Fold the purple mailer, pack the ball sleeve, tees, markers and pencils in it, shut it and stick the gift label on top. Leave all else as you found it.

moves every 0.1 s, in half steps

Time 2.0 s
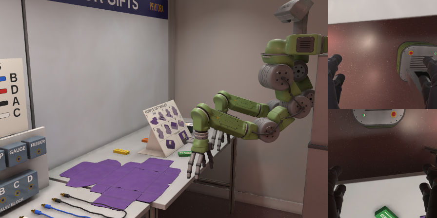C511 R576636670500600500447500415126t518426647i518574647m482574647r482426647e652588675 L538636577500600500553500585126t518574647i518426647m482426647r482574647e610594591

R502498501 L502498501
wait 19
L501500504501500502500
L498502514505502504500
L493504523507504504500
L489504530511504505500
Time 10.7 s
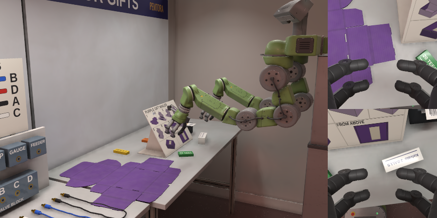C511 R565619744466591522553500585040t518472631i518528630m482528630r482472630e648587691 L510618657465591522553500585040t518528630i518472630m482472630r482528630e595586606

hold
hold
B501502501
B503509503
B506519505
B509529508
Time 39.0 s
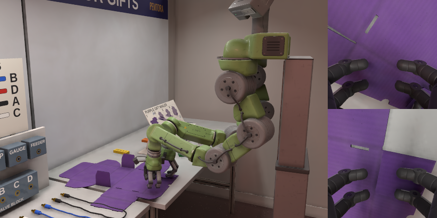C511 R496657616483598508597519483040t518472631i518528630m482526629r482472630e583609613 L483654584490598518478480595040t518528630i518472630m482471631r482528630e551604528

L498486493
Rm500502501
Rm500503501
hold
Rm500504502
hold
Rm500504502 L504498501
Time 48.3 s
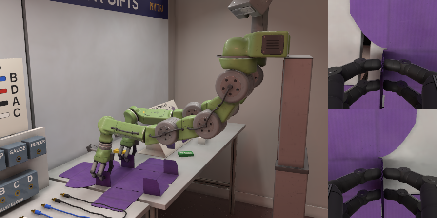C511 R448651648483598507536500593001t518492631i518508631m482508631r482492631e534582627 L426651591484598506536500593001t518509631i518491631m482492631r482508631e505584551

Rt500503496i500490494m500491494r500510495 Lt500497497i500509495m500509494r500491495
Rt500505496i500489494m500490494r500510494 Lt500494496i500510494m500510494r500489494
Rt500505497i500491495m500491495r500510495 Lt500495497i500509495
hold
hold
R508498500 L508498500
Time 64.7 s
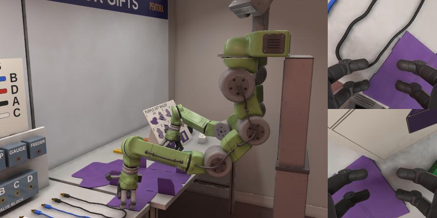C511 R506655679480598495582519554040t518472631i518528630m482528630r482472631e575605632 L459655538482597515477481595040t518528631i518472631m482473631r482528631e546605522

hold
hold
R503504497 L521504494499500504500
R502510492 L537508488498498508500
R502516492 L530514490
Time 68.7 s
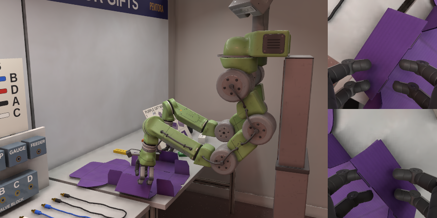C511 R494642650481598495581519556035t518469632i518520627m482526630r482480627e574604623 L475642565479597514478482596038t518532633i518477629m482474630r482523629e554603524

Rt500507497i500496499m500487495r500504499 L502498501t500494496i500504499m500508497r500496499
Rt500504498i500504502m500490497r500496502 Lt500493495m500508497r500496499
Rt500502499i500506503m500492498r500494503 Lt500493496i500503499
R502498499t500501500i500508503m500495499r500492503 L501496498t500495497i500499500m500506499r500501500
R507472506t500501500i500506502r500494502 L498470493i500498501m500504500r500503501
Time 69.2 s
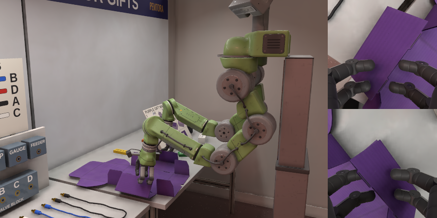C511 R494642650480598495581519556035t518469632i518520628m482526630r482480628e574604623 L475642565479597514478482596033t518530631i518482628m482475628r482518627e554603524

R513440512500502500500i500503501m500494498r500497501 L495440488500500500500t500497499i500497502r500504502
R534432499512492501500t500507498i500494498m500487495r500506498 L497434510495514496500t500500503i500493506m500499505r500507506
R559448476524478503500t500513495i500485493m500481491r500515493 L504450543488530492500t501512513i500481514m500486513r500518514
R583470452535468502500t500518492i500478489m500477489r500522489 L513474575483544489500t501522515i500472516m500474516r500527516
R594486436541462502500t500515493i500482492m500483493r500519492 L524498597481552486500t501522511i500473512m500473512r500527512
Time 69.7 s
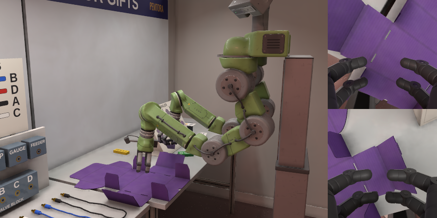C511 R505629646478597507572511568013t518481627i518511623m482508623r482490623e585602618 L475630573487599509497490599060t518539642i518463641m482464641r482536641e546595530

R593502425536458506500t500498503i500509507m500512508r500490507 L529522605481550488500
R585512419524458509500t500493506i500516510 L533540601484542489500m500492502
R576522414514460510500 L531554586490532493500
R554520430506470508500 L521546556495520496500t500502500
R527510466 L510524522
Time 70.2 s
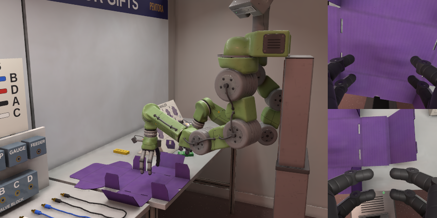C511 R525632628466592518546500589022t518480630i518519630m482519630r482481630e619604612 L482640595498600498529502596090t519553646i518447647m482446647r482553646e537592544

R507502490500496500500 L502504501502502501500
hold
hold
hold
hold
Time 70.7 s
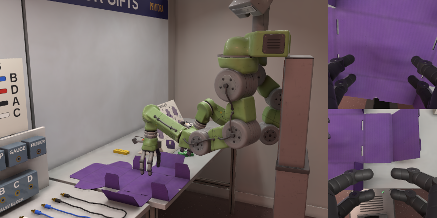C511 R526633626465592517543500590024t518480631i518520630m482520630r482480630e620604612 L482641597498600499531502595092t519555647i518447647m482446647r482554646e538593544

R519522477501490504500 L505530510498504499500
R532540455502482507500 L509558517499506498500
R525530466503486505500 L507546512
R510510486 L503516505
hold
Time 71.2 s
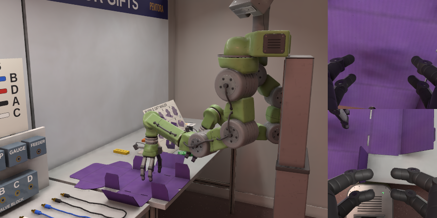C511 R531638620460591515535500594024t518480631i518520630m482520630r482480630e629603615 L483649599499600498534503594092t519555647i518447647m482446647r482554646e537596545

hold
hold
hold
R500498500
R499500504 L499498502 B499502499
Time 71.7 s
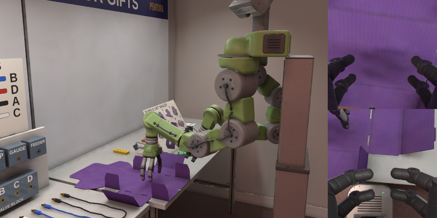C511 R530638620460591515535500594024t518480631i518520630m482520630r482480630e629603615 L483649599499600498534502594092t519555647i518447647m482446647r482554646e537596545

R496500505500498500500 L496500505 B497504498
R494498507 L494500507 B495505497
R493498510 L494498507500498500500 B494506496
R492498514500498500500 L493496510 B493508495
R489498517 L490498514500498500500 B492510494
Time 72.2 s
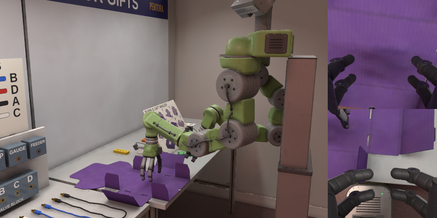C511 R531638620460591514534500594024t518480631i518520630m482520630r482480630e629604608 L483649600499600497534503594092t519555647i518447647m482446647r482554646e536595545

R486498519500498500500 L487498515 B491511494
R486500519502498501500 L487498515502498501500 B490512493
R486498521502496501500 L489500516502496501500 B490512493
R486498521 L489498516 B490512493
R486498521499498502500 L487498517500498500500 B490512493
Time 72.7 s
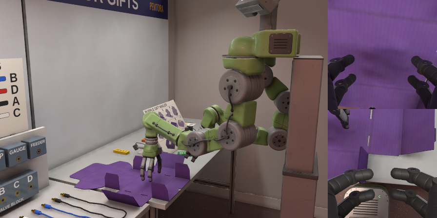C511 R530638620460591515534500594024t518480631i518520630m482520630r482480630e627606597 L483649599499600498534502594092t519555647i518447647m482446647r482554646e535593543

R485500523499498502500 L487498517500498500500 B490512493
R487500521500498500500 L489498516500496500500 B490511493
R489498517500498500500 L492500514 B491510494
R491498516500498500500 L492498512501498502500 B492509495
R492498512 L493498510 B494507496
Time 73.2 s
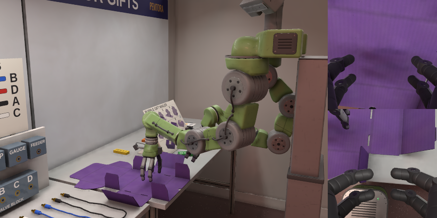C511 R531638620460591514535500594024t518480631i518520630m482520630r482480630e625607588 L483650599499600498534503594092t519555647i518447647m482446647r482554646e533591542

R493500510502498501500 L493498508 B495505496
R496500507 L496498507 B497504497
R499498504 L499500502500498500500
R502498501
L501498498500500500500
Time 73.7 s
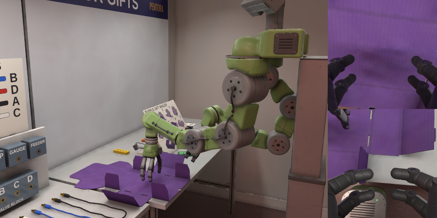C511 R530638620460590515534500594024t518480631i518520630m482520630r482480630e624607586 L483650599499600498534503594092t519555647i518447647m482446647r482554646e533591541

hold
hold
hold
hold
hold
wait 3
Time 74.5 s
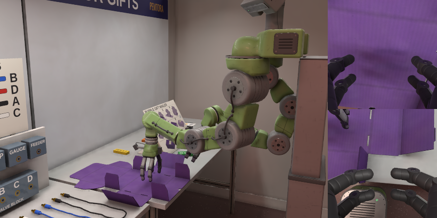C511 R530638620460590515534500594024t518480631i518520630m482520630r482480630e624607586 L483649599499600498534503594092t519555647i518447647m482446647r482554646e533591541

R500498473500506500500 L493518473500510500500
R499498448500512500500 L488538450500518500500
R500498435500514500500 L490542455500516500500
R499502439500514500500 L495534475
R491520466 L499528489500504500500
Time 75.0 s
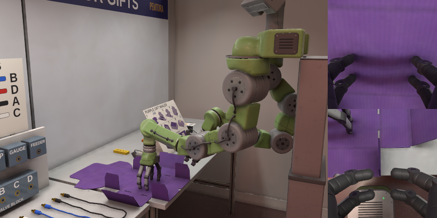C511 R530639607462590519544499590024t518480631i518520630m482520630r482480630e627607590 L481657592499600499544502590092t519555647i518447647m482446647r482555645e534594536

R485538495498502499500 L502528494r500500501
R480546511 L504528495t500499500
R480544511 Lr500499502
R486528506 L502528494r500499502
Lt499499500
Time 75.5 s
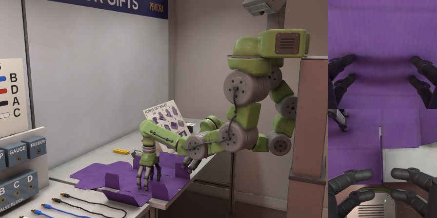C511 R527648609462591519544500590024t518480631i518520630m482520630r482480630e624609591 L481657592499600500544501590093t519555647i518446646m482445646r482555645e533595536

Lr500499502
Rt500504500i500498500m500497500r500502500
Rt500506500i500495500m500495500r500505500 Lt500499500
Lm500501501r500498503
Rt500504500i500495500m500495500r500505500
